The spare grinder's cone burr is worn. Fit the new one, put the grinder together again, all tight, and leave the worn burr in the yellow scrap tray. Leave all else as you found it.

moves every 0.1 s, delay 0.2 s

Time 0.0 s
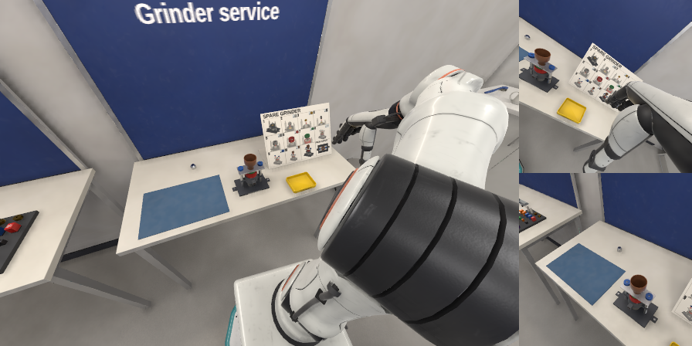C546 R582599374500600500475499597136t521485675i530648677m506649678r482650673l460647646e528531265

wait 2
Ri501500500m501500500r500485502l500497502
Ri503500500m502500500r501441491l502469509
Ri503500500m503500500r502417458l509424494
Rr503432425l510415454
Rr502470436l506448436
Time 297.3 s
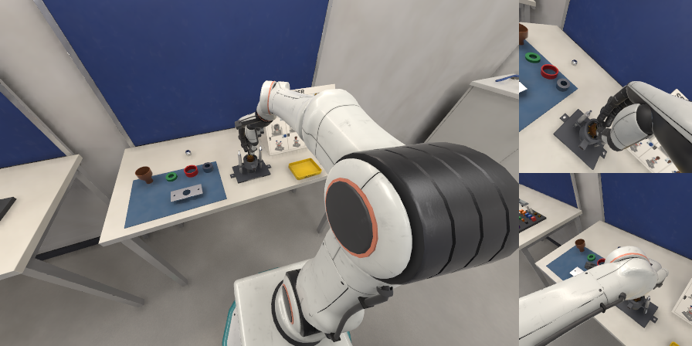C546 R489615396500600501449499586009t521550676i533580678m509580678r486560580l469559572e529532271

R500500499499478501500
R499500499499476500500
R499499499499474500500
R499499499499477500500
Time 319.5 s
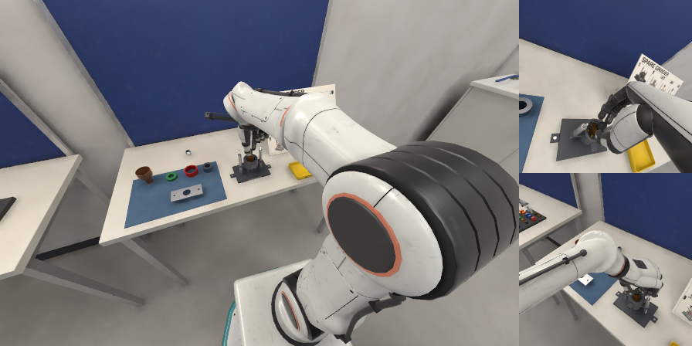C546 R488615396499600501522499598024t522543676i534589678m509589678r486557594l470555585e529532270

R501500499499512499500
R501500499
hold
hold
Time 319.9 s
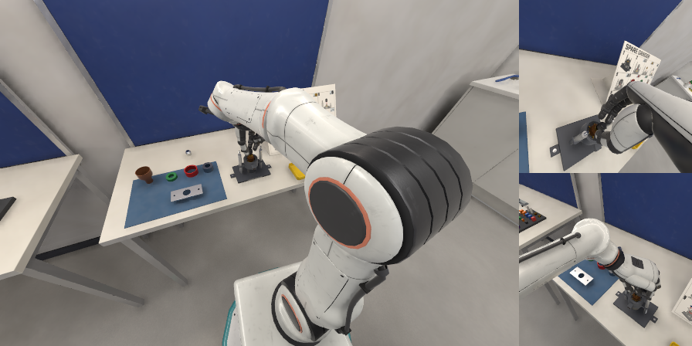C546 R489615397500600502549499587024t522543676i534589678m509589678r486557594l470555585e526532275

R501500500500500500500t500503501i500495500m500494500
hold
Rt500504500i499495500m500494500
Rt500506500i499495500m500494500
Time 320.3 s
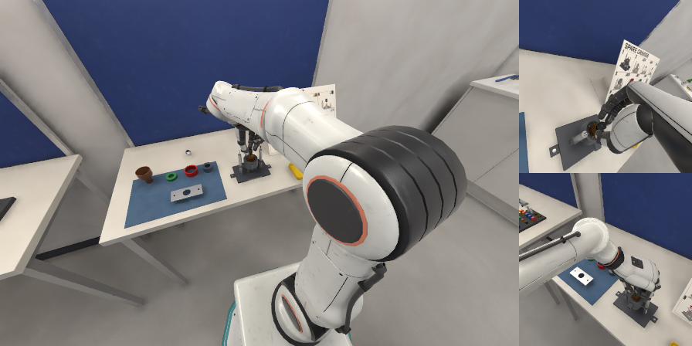C546 R489615396501600501549499587024t522543676i534589678m509589678r486557594l470555585e525532275

Ri500495500m500494500
Rt499500500i500495500m500499499
R500500499500497500500t500507498i500498499m500496498
R500500498500491500500t501517494i498494497m499491495r500501497l500501497
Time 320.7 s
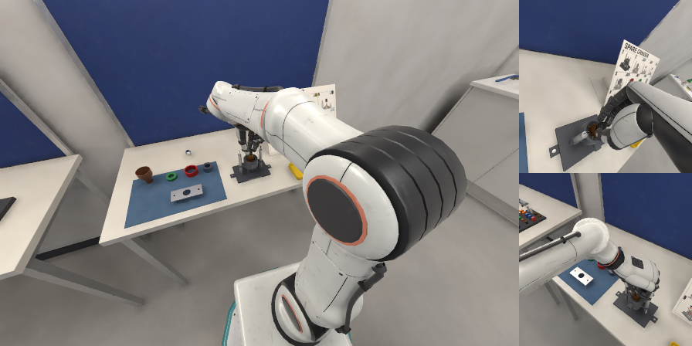C546 R489615397501600501549499587012t522548677i534582678m509582679r486557594l470555585e525532275

R500499498500485501500t502526491i498490496m499486494r500500496l501500496
R501499499500478501500t502521493m499488495r500500496l501501496
R501499499500475500500t501522492i498488496m499487494r500500496l501501496
R500499499500475501500t501525491m499486494r500500496
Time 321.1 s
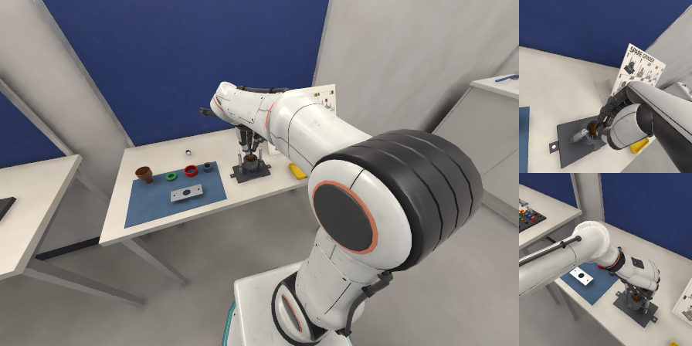C546 R488615396501600501538499593009t522551676i534581678m509581678r486557591l470556582e527532273

R500499499500477501500t501527490i497488495r500501496l500501497
R500499500501480501500m500486493r500501496l500501497
R500499499501482501500r500501496l500501497
R501499499500483501500r500501496l500501497
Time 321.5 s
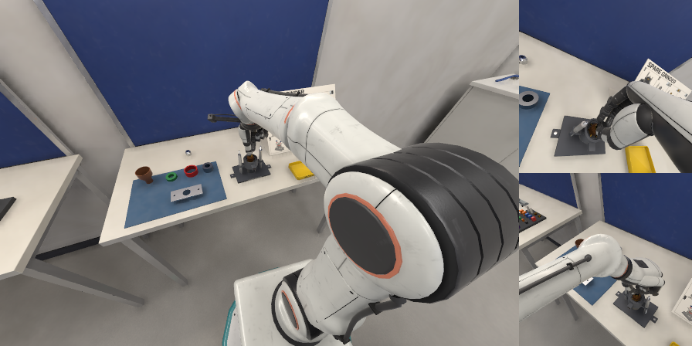C546 R488615396501600500506500600008t523551676i534580678m508581678r486557587l470557578e529532268

R500499499500483501500
R500499499500484501500r500501497l500501498
R500499499500484501500
R499499500499484501500r500502498
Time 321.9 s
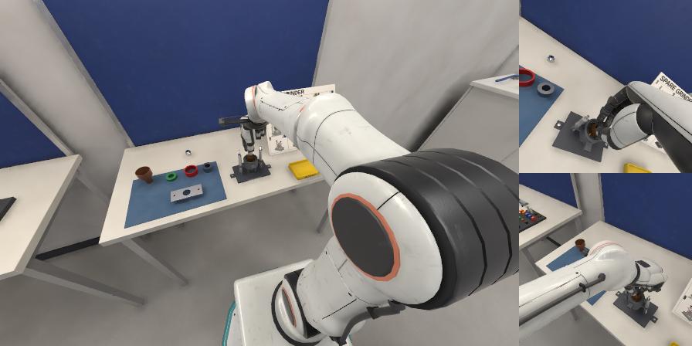C546 R489615396500600501475499597008t523551676i534579677m509581678r486558582l470559574e530532267

R499500500499484500500
R499499499500483500500
R500499499500482501500
R500499500500480501500
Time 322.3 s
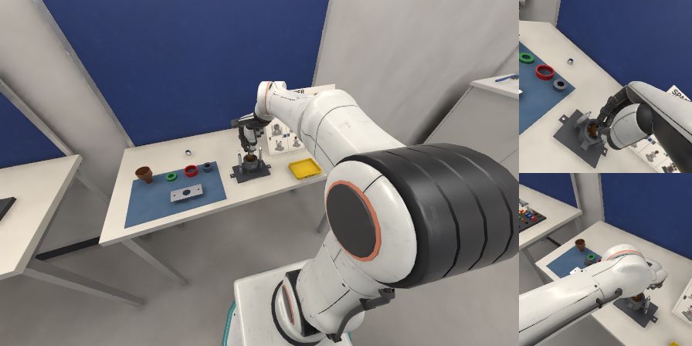C546 R488615396500600500452500588008t523550676i534579677m509580678r486560580l469559573e529532270

R499499500499479501500
R499499500499478501500
R499499500499476501500
R499499500499475500500
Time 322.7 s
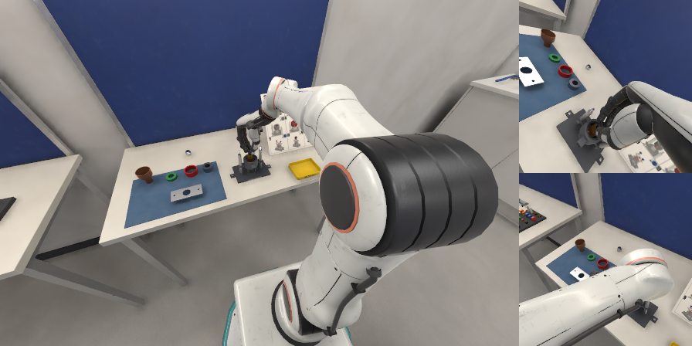C546 R489615396500600501428499570008t523550676i534579677m509580678r486560580l469559573e528532275

R499499500499477500500
R499499500499482500500t499527490m499487494r499501499
R499499500499488500500
hold
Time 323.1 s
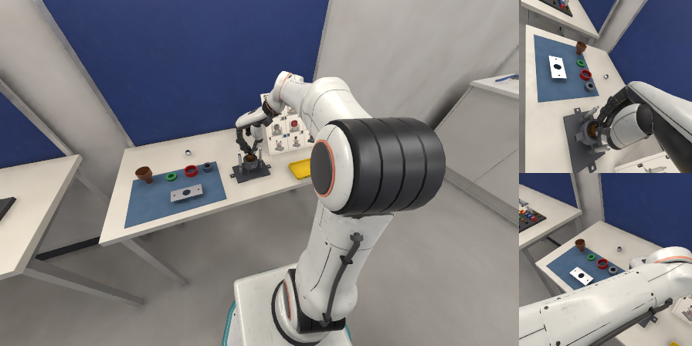C546 R489615396500600501409500540008t523550677i533579677m509580678r486560580l469559573e528534285

hold
R499499499500500500500
hold
hold
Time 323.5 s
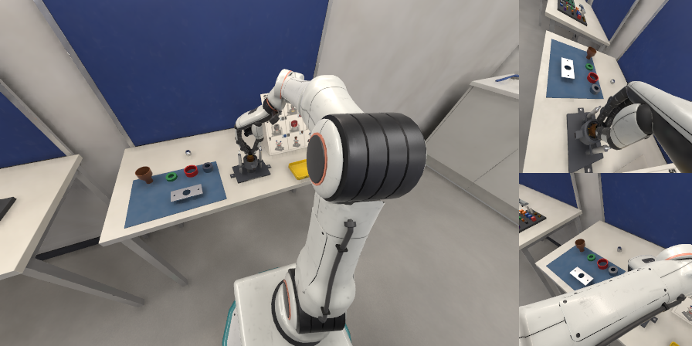C546 R489615396500600500405500530008t523550677i533579677m508579678r485561579l469559572e528535289

Rt499514495i499495498m500494497
Rt501500500i500499500m500499500
Rt500499500i500501500m500501500
Rt500499500i500502500m500502500
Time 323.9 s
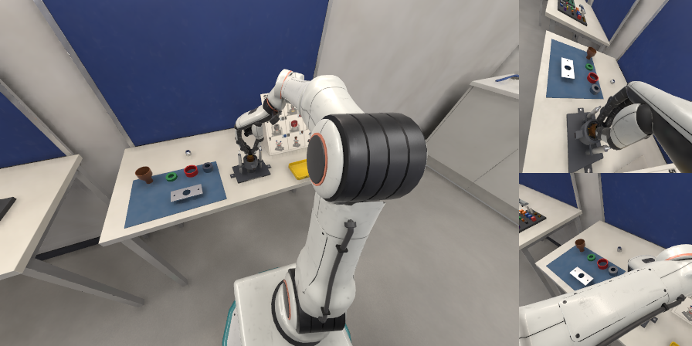C546 R489615396500600500405499530008t523550677i534579677m508580678r485561579l469559572e528535289

R500500499i500503500m500503500
Rt500499499i500503500m500503500
Rt499496499i500506500m500507500r500500504l501498503
Rt498496500i500506501r500498505l501497505
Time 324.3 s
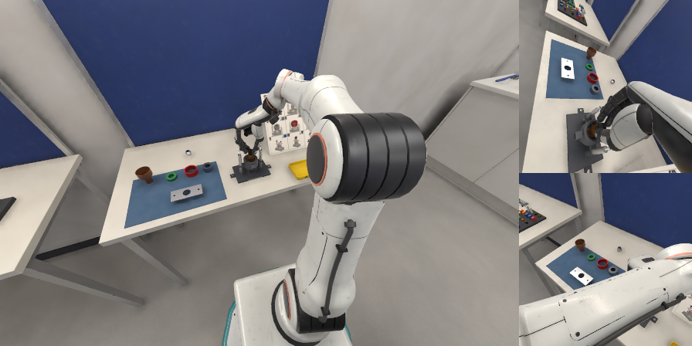C546 R489615396500600500405500530014t523546677i534581677m508582678r485561579l469559572e528534289

Ri500505501r500497510l501497508
Rt499501500
Rr500500505l500500504
Ri500501500m501501500r500500503l500500503
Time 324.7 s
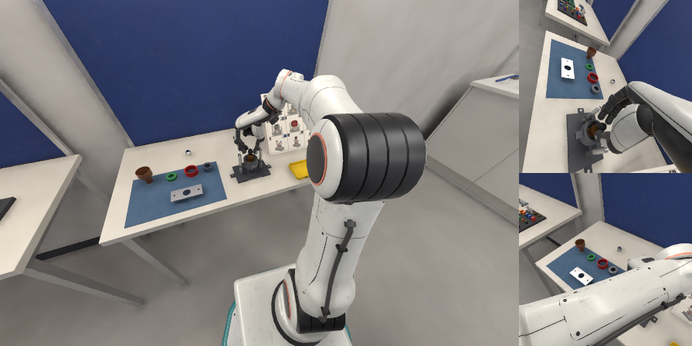C546 R489615396500600500405500530025t522542677i534588678m508588678r486558588l470556579e528535289

Rr500500503
Rl500500502
Rr500500502
Rl501500501
R501498500
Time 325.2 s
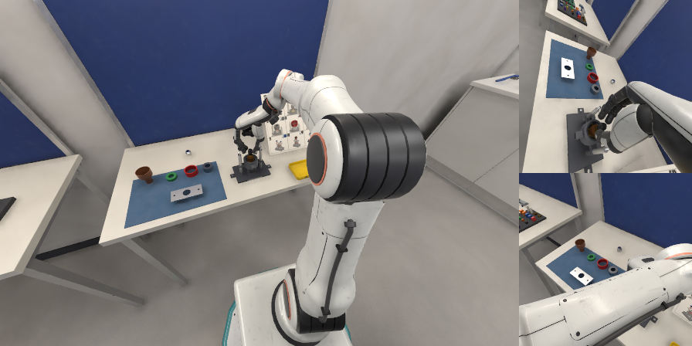C546 R489615396500600500405500530024t522544676i534589678m509589678r486557593l469556584e528535289

R501498500500503500500
R501499499500508500500
R500499498500515500500
R500499499500522500500
R500499499501525501500
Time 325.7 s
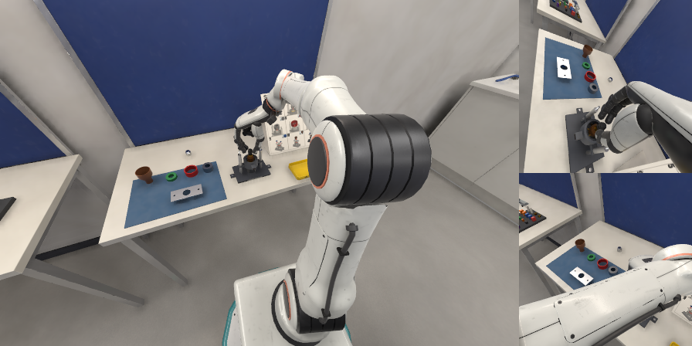C546 R489615396500600500408500538024t522544676i534589678m509589678r486558594l470556584e528534288

R501499499501524500500
R500498498501523500500
R500499499501522500500
R500499499501520499500
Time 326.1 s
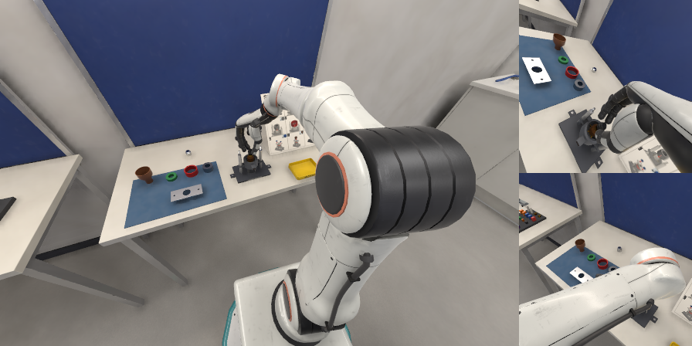C546 R489615396499600499427500568024t522544676i534589678m509589678r486558594l470556584e528533278

R500499499501518499500
R500499499501517500500
R501499499501517500500
R500500499501517499500
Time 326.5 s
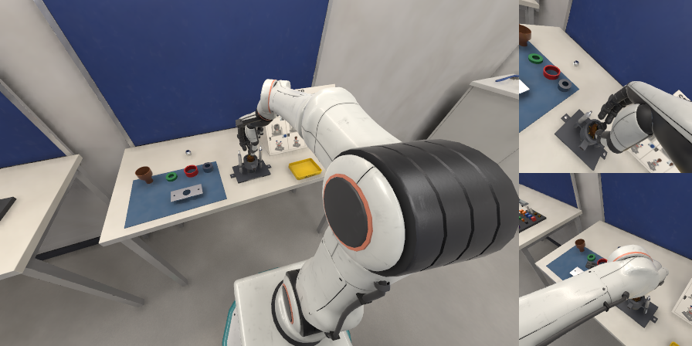C546 R488615396499600499448500585024t522544676i534589678m509589678r486558594l470556584e529532271

R500499499501516499500
R500499499500516499500
R500499500500516499500
R500499500500517499500
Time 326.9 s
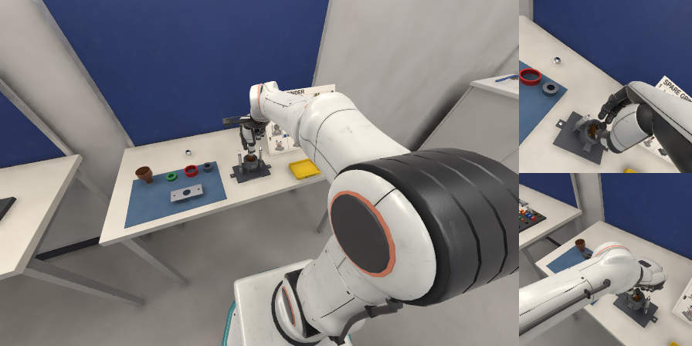C546 R488615396499600501474499596024t522544676i534589678m509589678r486558594l470556584e530532268

R501499500500518500500
R501500499500519500500
R500500499500521499500
R500500500500524499500
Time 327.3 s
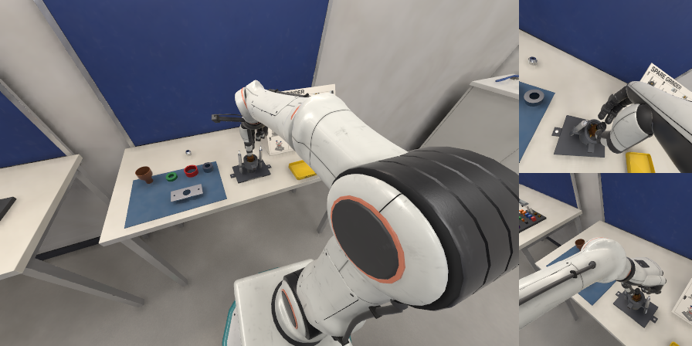C546 R488614396499600501497499600024t522544676i534589678m509589678r486558594l470556584e530532268

R500500500500526499500
R501500500500524499500
R500500499499518499500
R500500499499512499500
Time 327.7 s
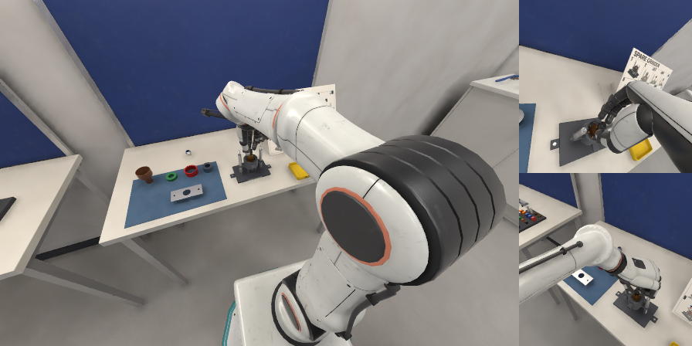C546 R488614396499600502536499593024t522544676i534589678m509589678r486558594l470556584e528532271

hold
hold
hold
Rt500504500i500495500m500495500
